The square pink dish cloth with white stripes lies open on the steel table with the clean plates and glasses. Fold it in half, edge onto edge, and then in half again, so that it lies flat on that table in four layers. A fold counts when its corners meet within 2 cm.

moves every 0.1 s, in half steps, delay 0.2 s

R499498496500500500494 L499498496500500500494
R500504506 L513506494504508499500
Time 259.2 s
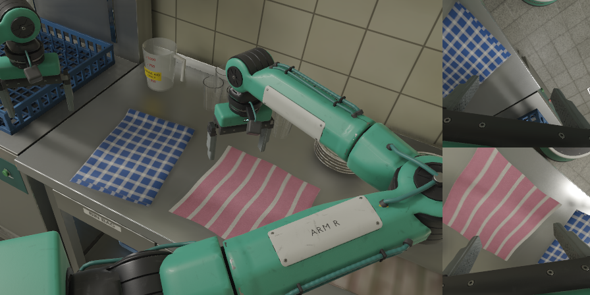C544 R522654408500600500405500470110e579599334 L413646421501600499405500469110e342604361

R502514522500502500494 L533520491511522495493
R503522532 L546528487514530492500
R502522535500502500494 L550530486516530491494
R501522533 L552530485516532491500
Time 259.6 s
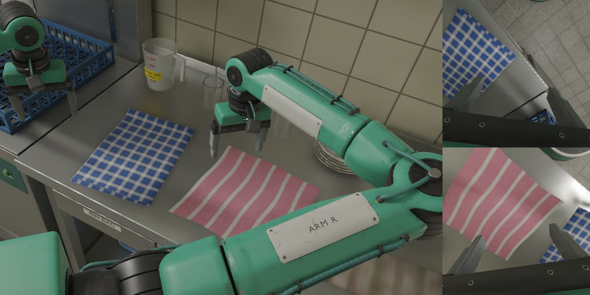C544 R522656411500600500404500471098e578600336 L418649419503600504402504479098e342605361

R501520533502500499494 L549528484514532492494
R504520534 L549530484514530490500
R504522534502502499494 L548530486516530489494e505520505
R502522535 L548530486516532491500e510522506
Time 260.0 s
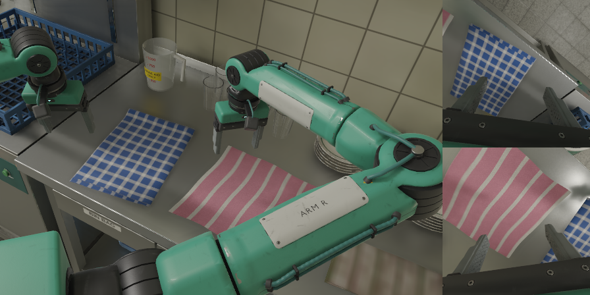C544 R522662420500600500404500471086e575597342 L429656417512598514401511504086e342611362

R501520533501502502494 L548526486514530492494e510528506
R501520533 L550528486514530492500
R504522534502502499494 L550530486516532491494
R503522532 L550530486516532491500
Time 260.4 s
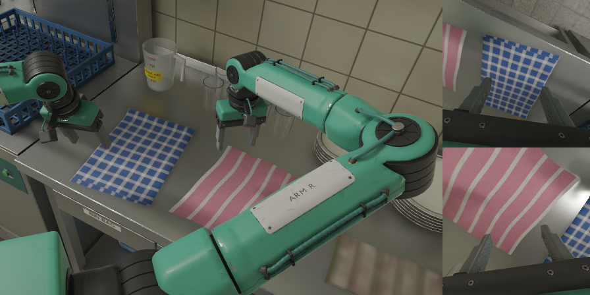C544 R523667428500600500404500472074e570594348 L440663414522595521406516529074e343616363

R501520533500502500494 L548530486514530492494
R502520535 L549528484514530492500
R502520535502500499494 L550530486516530489494
R501520533502500499500 L548530486516530489500
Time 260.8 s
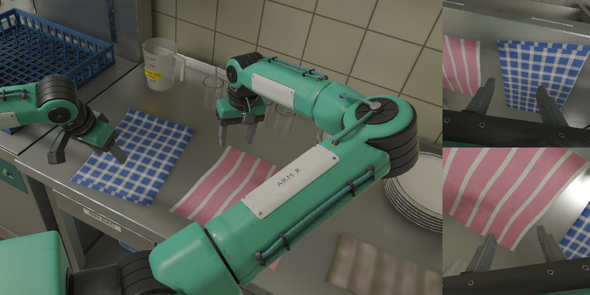C544 R523672436500600499404500473062e565591356 L452670412534591525416517552062e346623364

R501520533502502499494 L550528486514532492493e519528503
R504520534 L550528486514532492500
R504520534500502500494 L548530486516530491494
R502520535 L548530486516530491500
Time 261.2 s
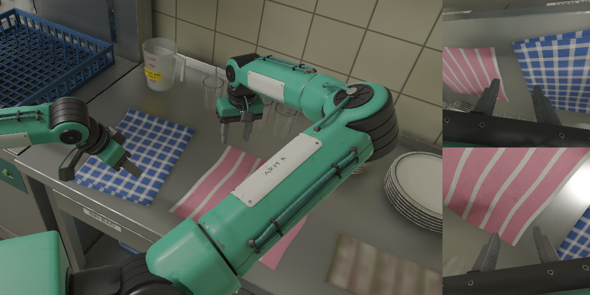C544 R524678446501600500403501474050e559591365 L465678409547584525435514575049e350631365

R502520535502502499494 L550528486516530491494
R503520532 L550528486514530492500
R503520532501500502494 L549528484514532492494
R502520535 L548528486516532491500
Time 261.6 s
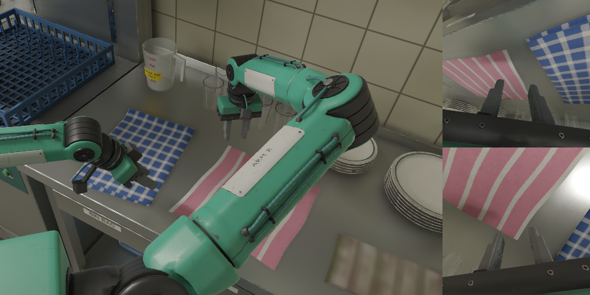C544 R524683453500600500403500475038e554592370 L475684407557579523452509587037e354638365

R502522535502502499500 L548530486516530491500
R500514523 L534520488510522493500
R500504508 L515506494
hold
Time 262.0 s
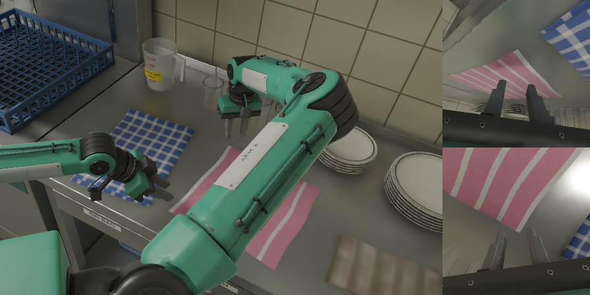C544 R525688461500600500403500476032e549596377 L485691404566573518474501597031e360646364

hold
hold
hold
R499496496
R498494494 L496496495
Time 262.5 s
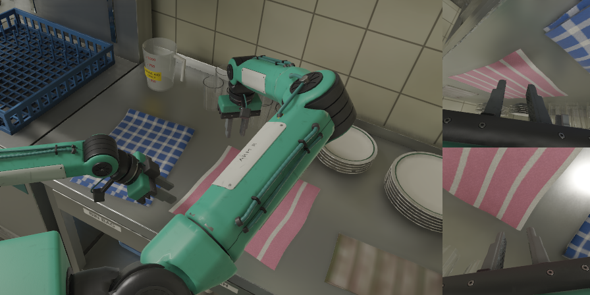C544 R525689462500600500403500476032e548596378 L486691404567572517476500597031e361648364

hold
hold
hold
R496526499 L508518498e512506499
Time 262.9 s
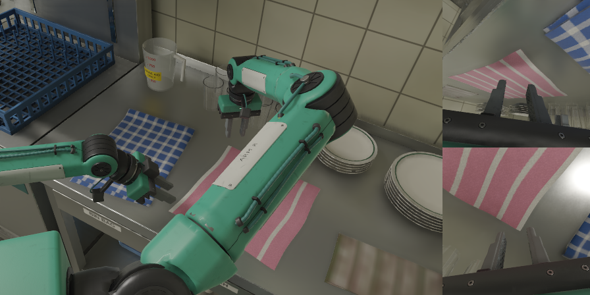C544 R525688461500600500403500476032e548596378 L486691404567572517476500597031e361648364

R492554500500498500500 L514540498500498500500
R494564500 L516548498
R494558500500498500500 L512542497500498500500
R495540497 L505530496502498499500
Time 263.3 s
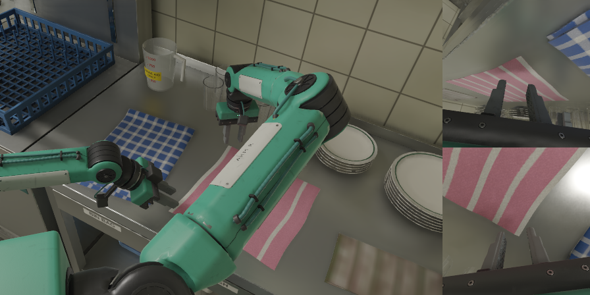C544 R524696462500600500403500475032e547599380 L488697404567572517475500597031e363649363

R497522497502498499500 L501522496
R499514496 L499516498
R499514496e485506513 L499514498
R499508498 L499510498
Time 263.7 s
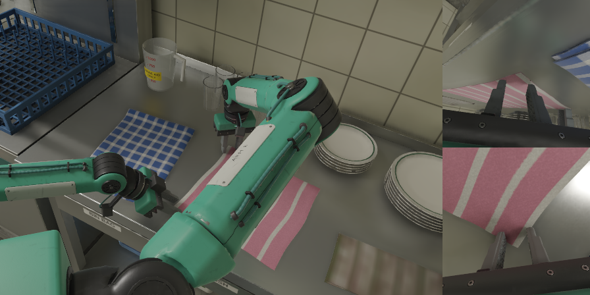C544 R523705462500600500404500474032e545603383 L490703404567572518474500597031e365654362

hold
hold
hold
hold
R499504496500500500496 L498502501500500500496
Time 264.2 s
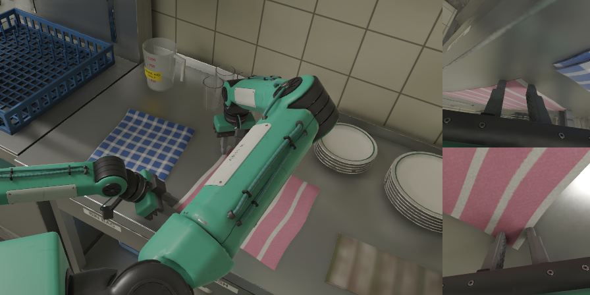C544 R523706462500600501403500474032e544603384 L490705404567572518474500597031e366656362

R498504494 L501504502
R496504493498500501496 L503504503498500501496
R495504491 L503506503
R497506490500500500496 L501506504500500500496
R497506490 L501506504
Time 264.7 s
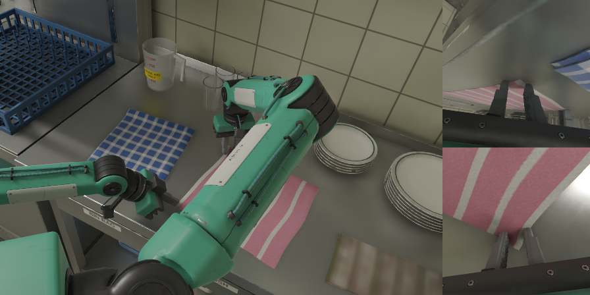C544 R523706462500600500403500474024e544603384 L490705404567572518474500597023e366656362

R497506490500500500496 L501506504499500502496
R498504492
R498504494498500501496 L502504499500500500496
hold
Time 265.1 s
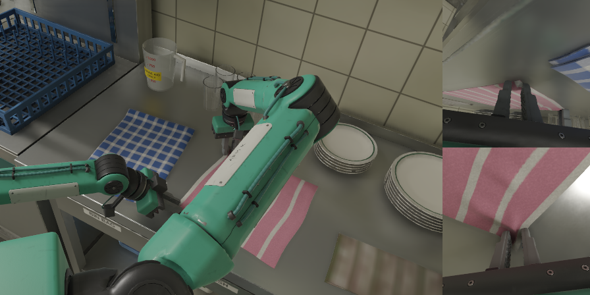C544 R522706461500600501403500474016e544602383 L490705405567572518474500597015e367656362

R501502496500500500497 L499502498498500501497
hold
R501502496500500500497 L501502498501500502497
hold
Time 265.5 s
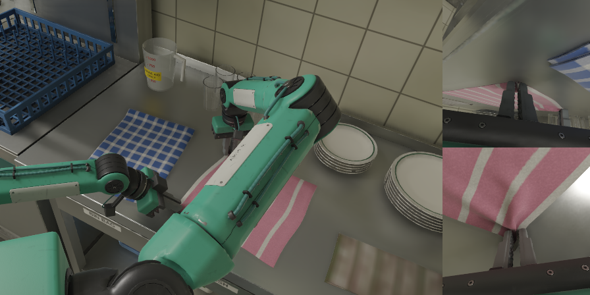C544 R522706460500600501403500474010e544602383 L491705406568572518474500597006e367656362

R499502496498500501497
hold
hold
L499502496500500500506
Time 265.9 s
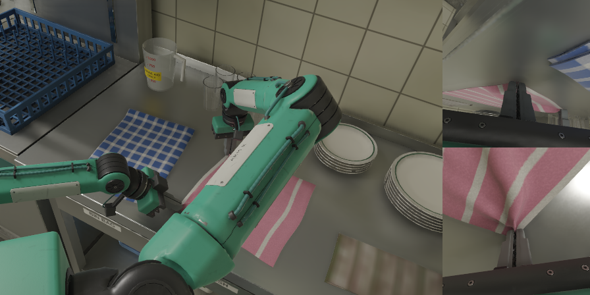C544 R522706460500600500404500474002e544602383 L491705406567572518474500597002e367656362

R501496496 L499496496
R499470496499500498506 L499472498e502480506
R499440498 L499440498e499462511
R499422496504502501500 L497422497
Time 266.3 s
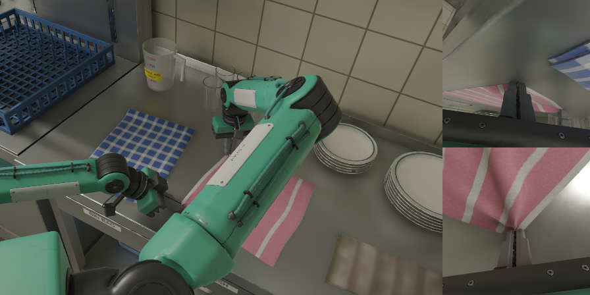C544 R522705460500600500403500474002e544602383 L491705406567572518474500597002e367656362

R501420496507504502500 L494420502499502498500
R505416496511508501500 L494416508500504494500
R506414498515510500500 L489416512502504491500
R506412498517512501500 L487414512502504491500e487470506
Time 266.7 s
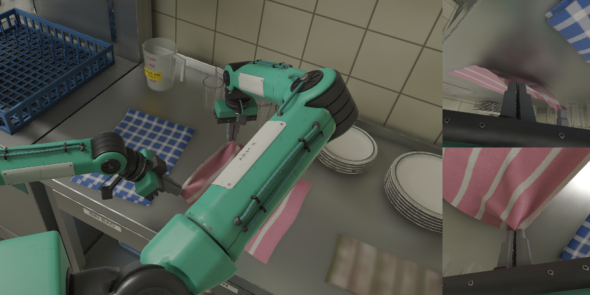C544 R523689460499600504403500476002e548595377 L490688407568571517475500597002e366647364

R506412498517512501500 L489414512502506493500e491468505
R508414498517510501500 L489414513502506493500e495474504
R508414500518510503500 L489414513502506491500e497478503
R508414500517512501500 L489414512502506491500e497474503
